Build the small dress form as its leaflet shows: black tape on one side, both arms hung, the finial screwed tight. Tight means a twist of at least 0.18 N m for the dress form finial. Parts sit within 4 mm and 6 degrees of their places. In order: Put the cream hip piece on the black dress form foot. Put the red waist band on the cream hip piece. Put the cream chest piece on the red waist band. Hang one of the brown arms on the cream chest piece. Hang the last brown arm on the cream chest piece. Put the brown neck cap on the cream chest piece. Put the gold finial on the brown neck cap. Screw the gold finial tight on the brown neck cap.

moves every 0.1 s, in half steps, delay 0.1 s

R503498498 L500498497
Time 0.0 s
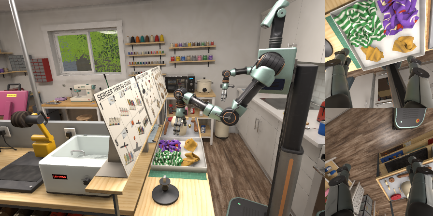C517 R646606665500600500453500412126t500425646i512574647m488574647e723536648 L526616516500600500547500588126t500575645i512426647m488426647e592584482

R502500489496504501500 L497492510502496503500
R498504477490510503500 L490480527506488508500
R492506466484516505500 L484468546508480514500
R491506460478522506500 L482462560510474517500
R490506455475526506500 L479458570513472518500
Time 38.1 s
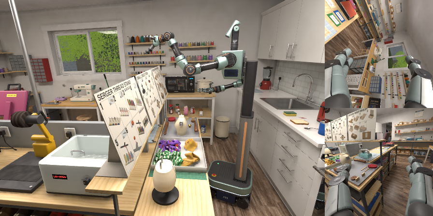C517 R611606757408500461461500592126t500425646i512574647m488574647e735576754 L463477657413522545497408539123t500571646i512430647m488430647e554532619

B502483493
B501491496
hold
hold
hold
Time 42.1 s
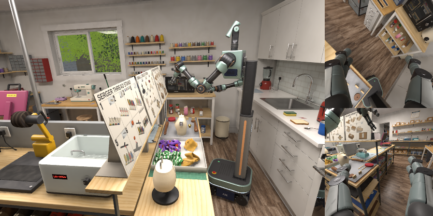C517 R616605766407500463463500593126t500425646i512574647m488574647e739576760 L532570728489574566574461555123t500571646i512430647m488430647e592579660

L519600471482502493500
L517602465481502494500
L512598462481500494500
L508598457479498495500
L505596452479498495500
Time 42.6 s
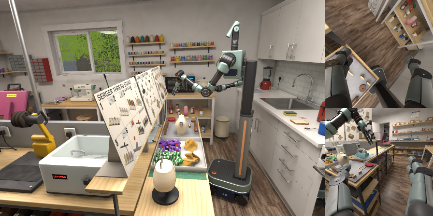C517 R616605766407500463463500593126t500425646i512574647m488574647e739576760 L537599720496585553573466560123t500571646i512430647m488430647e601586655

L498594447479498498500
L490590443477498499500
L480584438477496499500
L468578436478494504500
L456574436479492505500
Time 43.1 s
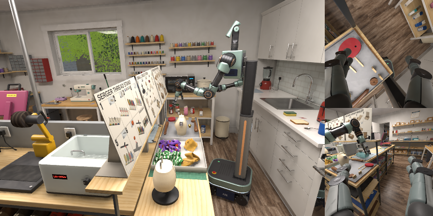C517 R616605766407500463463500593126t500425646i512574647m488574647e739576760 L535625705497594534571477567123t500571646i512430647m488430647e604589648

L447568437480492507500
L440564448483492507500
L441564464489492508500
L460558482493496508500
L483546497
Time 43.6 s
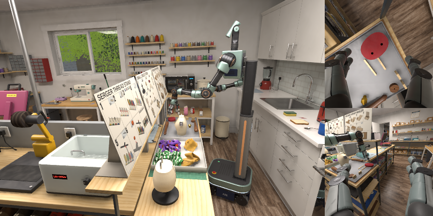C517 R615605765407500464464500593126t500425646i512574647m488574647e739576760 L520645690490598518566493575123t500571646i512430647m488430647e597586644

L497526502
hold
hold
L502498499500498500500
hold
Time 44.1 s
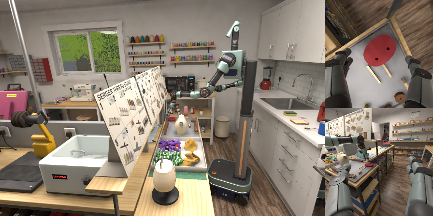C517 R616605766407500463463500593126t500425646i512574647m488574647e739576760 L518652690489598517566495575123t500571646i512430647m488430647e595585645

hold
hold
hold
L502524503t500499500
L502550506t500495502i500503501m500503501
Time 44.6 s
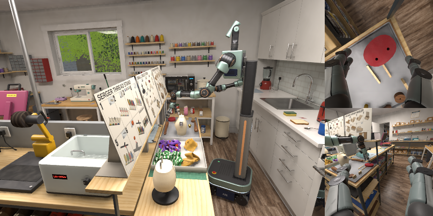C517 R615605766407500463463500593126t500425646i512574647m488574647e739576760 L517652690489598516565495575123t500571646i512430647m488430647e595585646

L500554507t500498500i500502500m500502500
L496544505t500494501i500504501m500504501
L497524502t500488502i500509502m500509502
Lt500499500i500501500m500501500
Lt500505499i500497499m500497499
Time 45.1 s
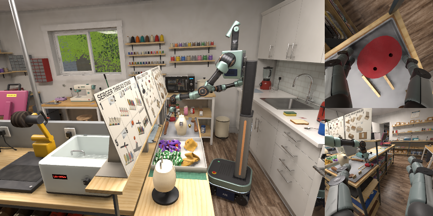C517 R615605766407500463463500593126t500425646i512574647m488574647e739576760 L517664692489598516565495575108t500561648i512437648m488436648e592582649

Lt500508498m500495498
hold
Lt500502499
hold
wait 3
L500500497
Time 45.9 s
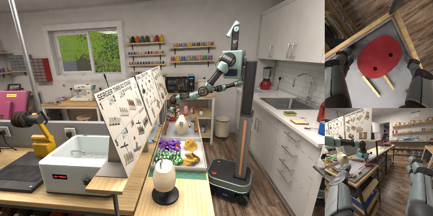C517 R615605766407500463463500593126t500425646i512574647m488574647e739576760 L517664692489598516565495575120t500569645i512432647m488432647e592582649

hold
hold
hold
Lt500491500i500507500m500509500
Lt500487500i500511500m500512500
Li500511500m500512500
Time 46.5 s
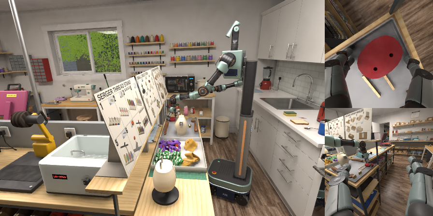C517 R615605766407500463463500593126t500425646i512574647m488574647e739576760 L517664692489598516565495575111t500564646i512436647m488437647e592582649

Lt500493500i500510499m500511500
Lt500496500i500509500m500505500
Lt500500502i500503501m500505501
Lt500484502i500511501m500516501
Lt500469500i500521500m500527500
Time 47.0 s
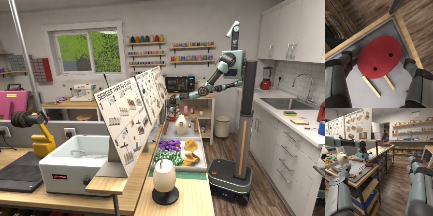C517 R616605766407500463463500593126t500425646i512574647m488574647e739576760 L517664691489598516565495575094t500558646i512448647m488445646e592582649

Lt500465498i500524499m500529499
Lt500463496i500527496m500536496
Lt500461493
Lt500462494i500525496m500534496
Lt500467496i500520498m500530498
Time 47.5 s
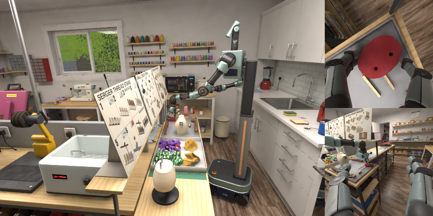C517 R616605766407500463463500593126t500425646i512574647m488574647e739576760 L517664691489598516565495575088t500555646i512454647m488447646e592582649

L502484499t500462495i500524497m500533497
L502456499t500461494i500525496m500534496
L510436497501508502500t500460494m500535496
L526428496503522500500
L532436494506530501500
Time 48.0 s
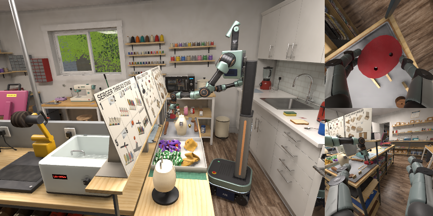C517 R615605766407500463463500593126t500425646i512574647m488574647e739576760 L518654691489598517569495572087t500555646i512453647m488447646e595584647

L529452492505534504500
L523466488505538506500
L517474483503538508500
L512478479501538509500
L511480477501538509500
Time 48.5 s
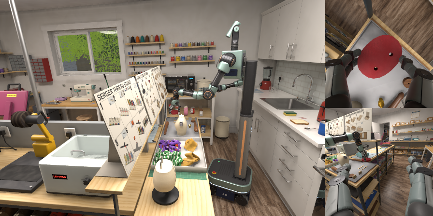C517 R616605766407500463463500593126t500425646i512574647m488574647e739576760 L525643689490597524589498545087t500555646i512453647m488447646e601589639

L508480477500536510500
L507482475498536511500
L503482473498536511500
L502482472497536510500
L500482470495536511500
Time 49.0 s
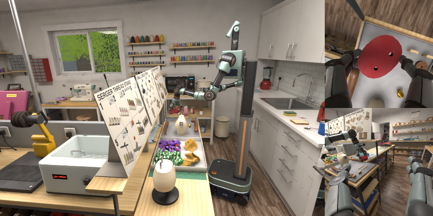C517 R616605766407500463463500593126t500425646i512574647m488574647e739576760 L526638682490596527599507512087t500555646i512453647m488447646e603590631

L499482471497536512500
L498484470495534511500
L498486470494534512500
L496484468494536512500
L495484466494536512500
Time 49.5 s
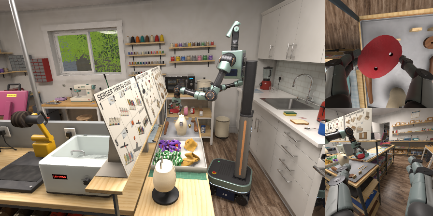C517 R615605765407500463463500593126t500425646i512574647m488574647e739576760 L525634674488596526596518477087t500555646i512453647m488447646e602589623

L495486466491534511500
L494486465491534511500
L493484463491534511500
L495484462490536510500
L495484462490536510500
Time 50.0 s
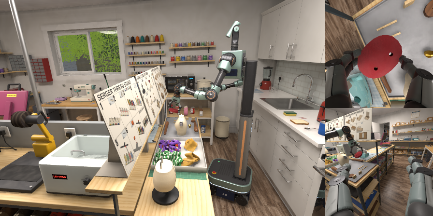C517 R615605765407500463463500593126t500425646i512574647m488574647e739576760 L523630664485596522580525445087t500555646i512453647m488447646e601587615

L492486461489534508500
L492486461489534508500
L492486459489534508500
L493486456486534508500
L493486456486534505500
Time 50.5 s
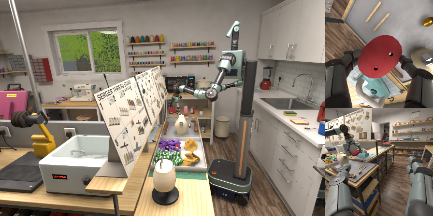C517 R615605765407500463463500593126t500425646i512574647m488574647e739576760 L521627654484597517555523420087t500555646i512453647m488447646e599583606

L491486454486536505500
L491486454486536505500
L493486453485534503500
L493484450484534502500
L492484449484534502500
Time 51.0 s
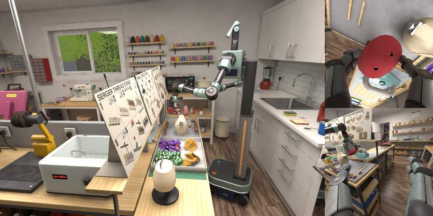C517 R615605765407500463463500593126t500425646i512574647m488574647e739576760 L518624641485598508524512404087t500555646i512453647m488447646e596578598

L493486446484534499500
L494486445485534496500
L495484442485534496500
L494482440485534496500
L496482436484534495500
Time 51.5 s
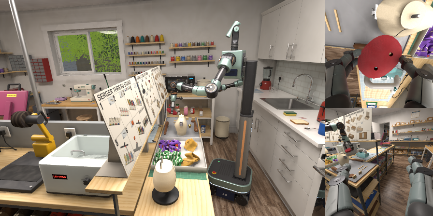C517 R615605765407500463463500593126t500425646i512574647m488574647e739576760 L516620625488599499492498400087t500555646i512453647m488447646e594571591

L498484437484534492500
L501482433485534489500
L502480434486532488500
L504478430486532488500
L508478430487532485500
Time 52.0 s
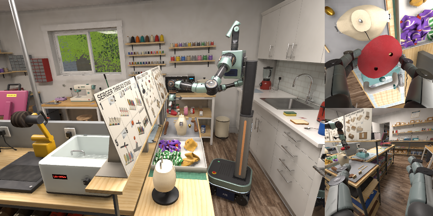C517 R615605765407500463463500593126t500425646i512574647m488574647e739576760 L515615607495599488460487409087t500555646i512453647m488447646e591562584

L510476429489532481500
L513474429490532480500
L515474432493530480500
L517472435495530479500
L519470441495530479500
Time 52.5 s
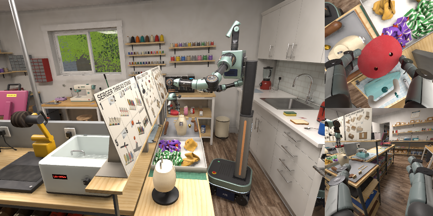C517 R615605765407500463463500593126t500425646i512574647m488574647e739576760 L518609588508598479433490427087t500555646i512454647m488447646e590553577

L518472450496526481500
L516478464499520486500
L511484482500512490500
L507490492
Lt500461494i500526497
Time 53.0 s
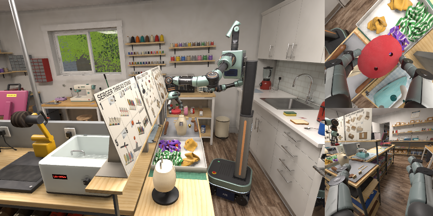C517 R615605765407500463463500593126t500425646i512574647m488574647e739576760 L522604578517595475419499441087t500555646i512454647m488447646e589546574

hold
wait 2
L503498500500502500500
L504498502
hold
L506496501
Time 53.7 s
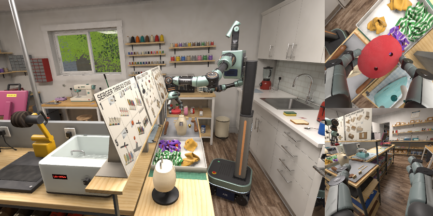C517 R615605765407500463463500593126t500425646i512574647m488574647e739576760 L522604578517595475419499442087t500555646i512454647m488447646e589547574

hold
hold
L503498500
B499504500
B496510500
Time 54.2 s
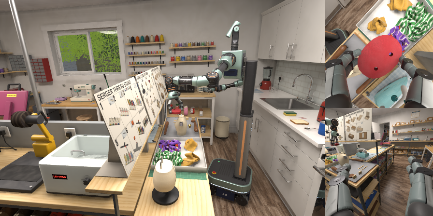C517 R615605765407500463463500593126t500425646i512574647m488574647e739576760 L522604578517595475419499442087t500555646i512454647m488447646e589546574

B493518500
B490525500
B488532501
B486538501
B483544500
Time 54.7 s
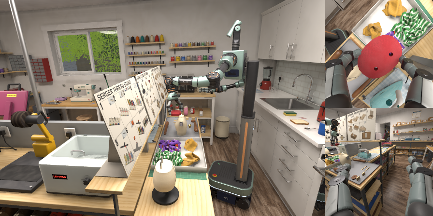C517 R614605752407500463463500593126t500425646i512574647m488574647e738576749 L521604564517595475419499441087t500555646i512454647m488447646e588546562

B481549500
B480554501
B479557501
B477560501
B475565501
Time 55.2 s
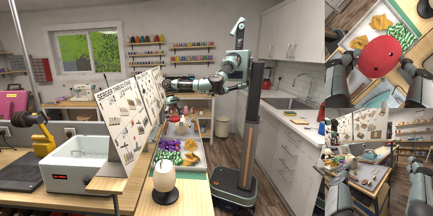C517 R609605721407500463463500593126t500425646i512574647m488574647e733576720 L516604533517595475419499441087t500555646i512454647m488447646e584546533

B476564501
B475566501
B475566501
B475566501
B476562501
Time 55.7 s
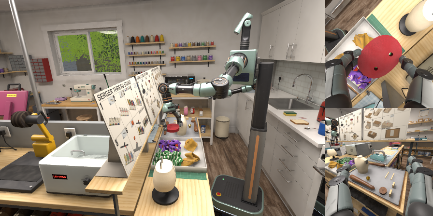C517 R603605682407500463463500593126t500425646i512574647m488574647e727576682 L511604494517595475419499441087t500555646i512454647m488447646e579546494

B476562501
B478557501
B479555501
B482550500
B484544500
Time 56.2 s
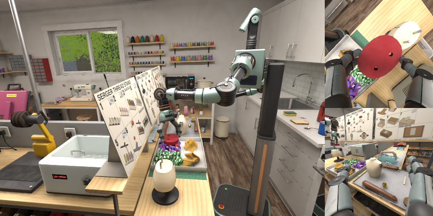C517 R598605647407500463463500593126t500425646i512574647m488574647e723576647 L507604459517595476420499441087t500555646i512454647m488447646e575546459

B485539501
B487532501
B491525500
B493519500
B496512500
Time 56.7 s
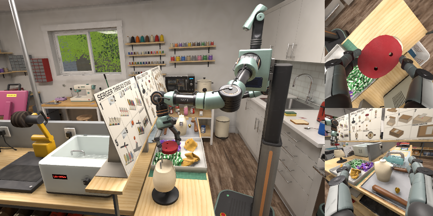C517 R596605628407500462462500593126t500425646i512574647m488574647e720576626 L505604439517595476420499441087t500555646i512454647m488447646e572546438

hold
hold
hold
hold
hold
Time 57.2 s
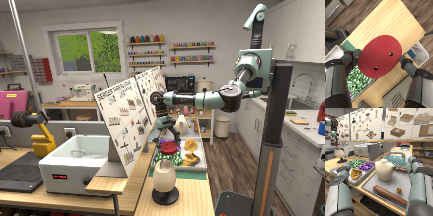C517 R595605627407500462462500593126t500425646i512574647m488574647e719576623 L504604438517595475420499441087t500555646i512454647m488447646e572546434

hold
hold
hold
hold
hold
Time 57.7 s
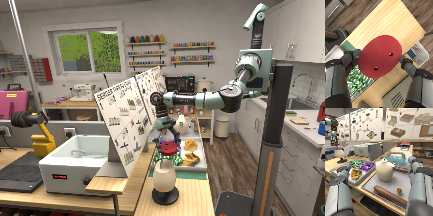C517 R595605626407500462462500593126t500425646i512574647m488574647e719576623 L504604438517595475420499441087t500555646i512454647m488447646e572546435

L492510486502502503500
L482524471505504504500
L482532471
L486530481502502503500
L496518491
